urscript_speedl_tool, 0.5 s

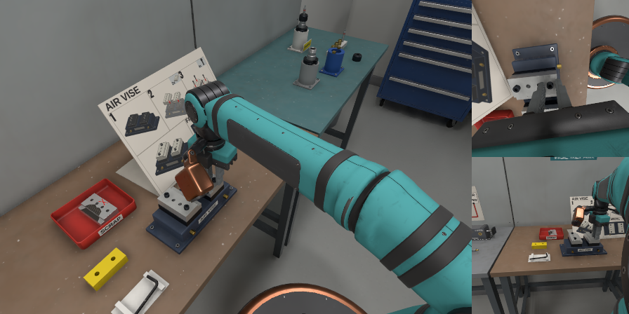R -54 558 517, 0 100 1, 88 0 -48, 21. Camera 1525, 0 68 73, 100 0 0

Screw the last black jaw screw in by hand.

speedl(in_tool([0.001, -0.001, 0.000, 0.01, 0.00, 0.84]), a=5)
rq_move(255)
